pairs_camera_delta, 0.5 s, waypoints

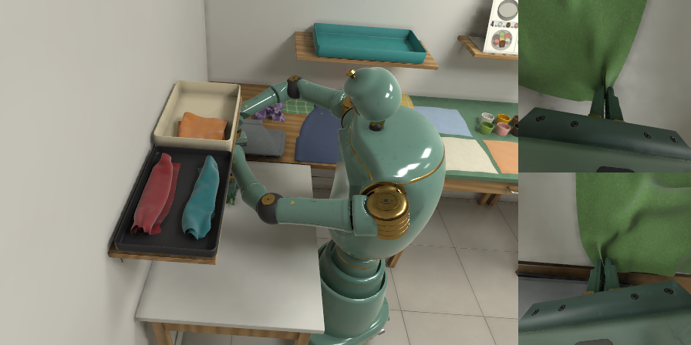R -116 -61 1550, -6 77 64, -96 13 -25, 5. L -106 94 1384, -8 70 71, 99 11 -1, 5. Base. Camera 1028, 5 -73 -68

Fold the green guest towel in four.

R: position x=+17 y=+28 z=-32 rotation rx=-0.8 ry=+4.5 rz=+6.3 grip=-1 | L: position x=+14 y=+26 z=-32 rotation rx=-0.1 ry=+0.2 rz=-0.2 grip=-1 | base forward=+0 left=+0 turn_left=+0.0
